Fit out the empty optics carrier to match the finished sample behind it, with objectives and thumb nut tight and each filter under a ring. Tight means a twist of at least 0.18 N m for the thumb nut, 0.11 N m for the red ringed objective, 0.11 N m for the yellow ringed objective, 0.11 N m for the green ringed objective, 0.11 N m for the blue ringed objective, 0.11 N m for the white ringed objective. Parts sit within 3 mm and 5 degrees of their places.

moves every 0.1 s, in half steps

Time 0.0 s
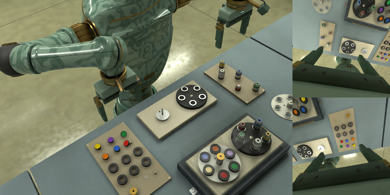C547 R469658385499600499420499439110e399613398 L564643446496600498419496441110e587606514

hold
L499500502
R499500502
hold
R499498502
hold
L507504500500498500492
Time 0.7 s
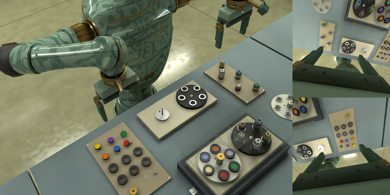C547 R468658385499600499420499439110e399613398 L564643446496600498420496441105e587606514

L518512497500496500500
L535526494500492500491
L553538491500488500500
L566548489500486500492
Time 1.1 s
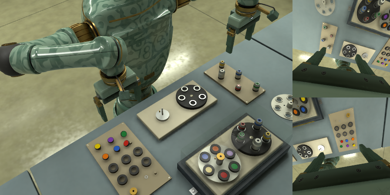C547 R468658385499600499420499439110e399613398 L573650444496600498424496435085e590610514

L573552489500484500500
L575554486498482499492
L576554484498484499500
L573552485498484499491
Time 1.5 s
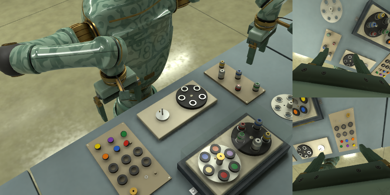C547 R468658385499600499420499439110e399613398 L590662441496600498433496426068e594619514

L572552487499484497500
L571550488499482497492
L572548487500482500500
L574550488500484500492
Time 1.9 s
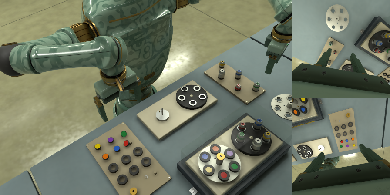C547 R468658385499600499420499439110e399613398 L606673439496600498443496418052e596626512

L574554488498484499500
L571554488498484499491
L570554487499484497500
L566560485499484497497
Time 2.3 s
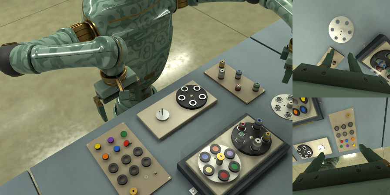C547 R468658385499600499420499439110e399613398 L621686437497600498453497412040e595634506

L561566486498486499500
L551574490498490499500
L539580491498494496500
L525578494498496496500
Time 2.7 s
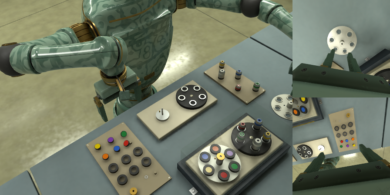C547 R468658385499600499420499439110e399613398 L632702435497600497459496409040e593644498

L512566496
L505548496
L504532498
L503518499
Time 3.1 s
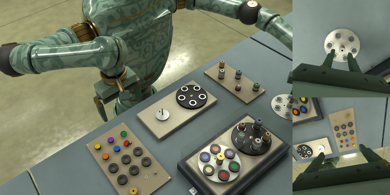C547 R468658385499600499420499439110e399613398 L633712435498600497460496408040e591651495

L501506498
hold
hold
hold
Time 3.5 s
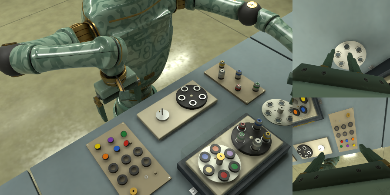C547 R468658385499600499420499439110e399613398 L633713434498600497460496409040e591651495

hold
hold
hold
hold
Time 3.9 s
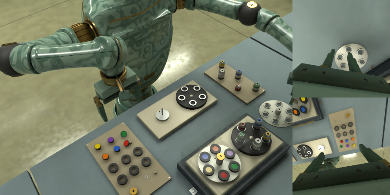C547 R468658385499600499420499439110e399613398 L633713434498600497460496409040e591651495

L492498497
L484498492
L477498488
L469498485502502501503
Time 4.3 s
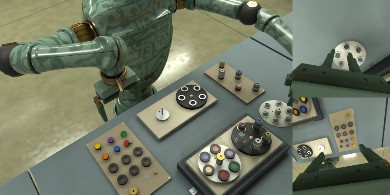C547 R468658385499600499420499439110e399613398 L630713432498600497460496409040e591651495

L464498482
L463500479500500500496
L463502479
L464504482499500502495
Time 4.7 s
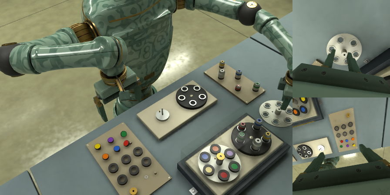C547 R468658385499600499420499439110e399613398 L622713428498600497459497409036e590651494

L471516486
L482528491
L490532496500502500500
L497526498
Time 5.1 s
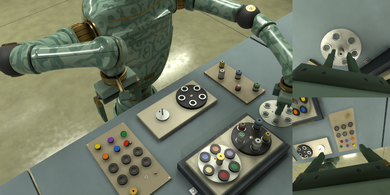C547 R468658385499600499420499439110e399613398 L618719426497600497458496409036e589653492

L500518500500500500500e495504492
L499510502500500500503
L499504502
L501502503500500500495
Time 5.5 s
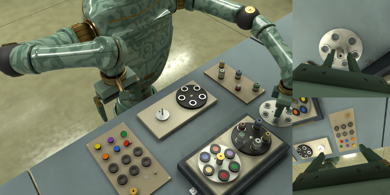C547 R468658385499600499420499439110e399613398 L618721426497600497458496409039e589654492

hold
hold
hold
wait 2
L499500502498500499466
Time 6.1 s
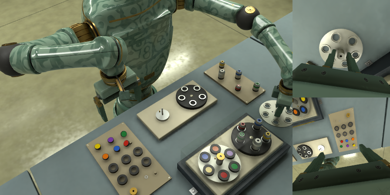C547 R468658385499600499420499439110e399613398 L618721426497600497458496409034e588654492

hold
hold
hold
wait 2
L502484501
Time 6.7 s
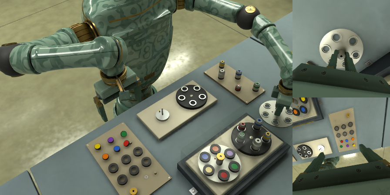C547 R468658385499600499420499439110e399613398 L618721426498600497458496409021e589654492

L500466500
L499444502
L495426504
L491418511
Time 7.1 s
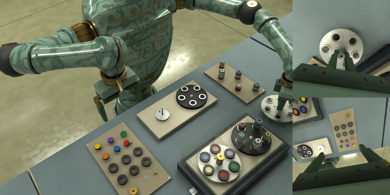C547 R468658385499600499420499439110e399613398 L618711426498600496458496409021e591649495

L484420518502502501500
L470436533502506501500
L456456550500508500500
L448472564500510500500e528470572
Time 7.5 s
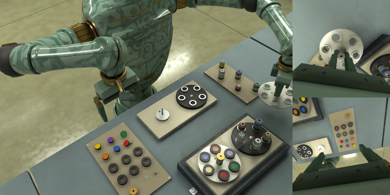C547 R468658385499600499420499439110e399613398 L612697433499600497455496411021e596641505

L443480568501512503500
L439486566502512504500
L438488560503512502500
L430490548502512501500
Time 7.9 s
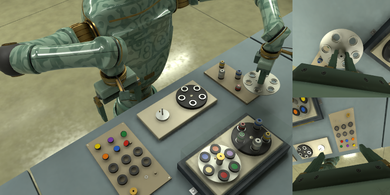C547 R468658385499600499420499439110e399613398 L600694446498600497448496415021e600637519

L420492532502512501500
L415494515502512501500
L413494499502510501500
L413496485499510502500
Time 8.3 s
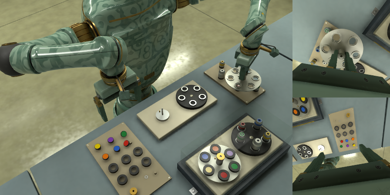C547 R468658385499600499420499439110e399613398 L582693450498600498441497420021e599634520

L413496476499510502500
L414496474500510500500
L414496474500510500500
L413496476499510502500
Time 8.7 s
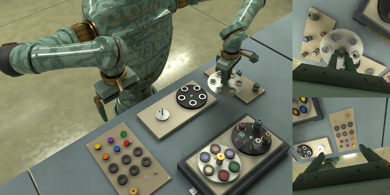C547 R468658385499600499420499439110e399613398 L563692444498600498435497424021e596631508

L412498478499510502500
L414498479500510500500
L415500477500510500500
L416500475499510502500
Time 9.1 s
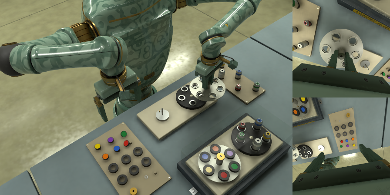C547 R468658385499600499420499439110e399613398 L545692439497600498429497429021e588629494

L416500475499510502500
L416498475499510502500
L416498475500510500500
L414500474500510500500
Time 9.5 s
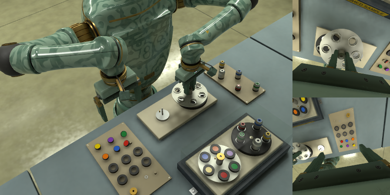C547 R468658385499600499420499439110e399613398 L526693433497600499424497435021e577627481

L414502474499510502500
L418504477499510502500e443512452
L424510478499508502500
L438522482
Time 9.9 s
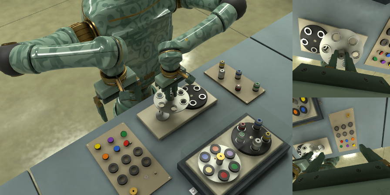C547 R468658385499600499420499439110e399613398 L509694427496600499420497440021e564629470

L454530487
L472526492
L483518497498502499500
L493508500
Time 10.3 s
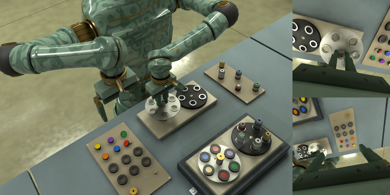C547 R468658385499600499420499439110e399613398 L501700425496600499419496441021e558633466

L497500501500500500500
hold
hold
L501504503
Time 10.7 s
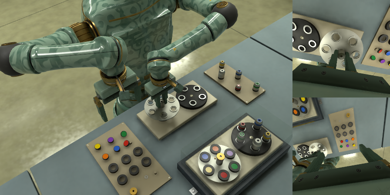C547 R468658385499600499420499439110e399613398 L501700425496600499419496441021e558633465

L502510504
L502512504
L501508503
hold
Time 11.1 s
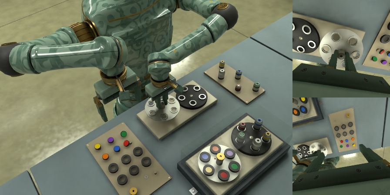C547 R468658385499600499420499439110e399613398 L501703425496600499419496441021e558634465

L499500502
hold
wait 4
L499500502
L499502502
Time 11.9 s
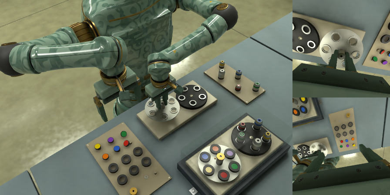C547 R468658385499600499420499439110e399613398 L501703426496600499419496441021e558635465

L499502502
L501502503
L499502502
L499502502
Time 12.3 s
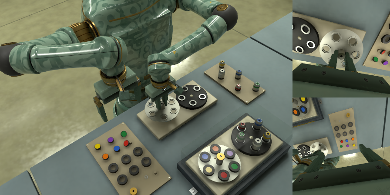C547 R468658385499600499420499439110e399613398 L501704426497600499419496441021e558635465

L500504500
L500504500
L500506500
L499506502
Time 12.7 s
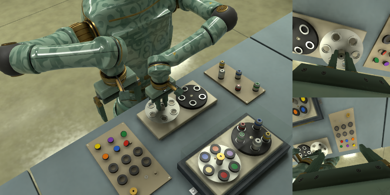C547 R468658385499600499420499439110e399613398 L501706426497600499419496441021e558636465

L499508502
L499510502
L499510502
L499498502
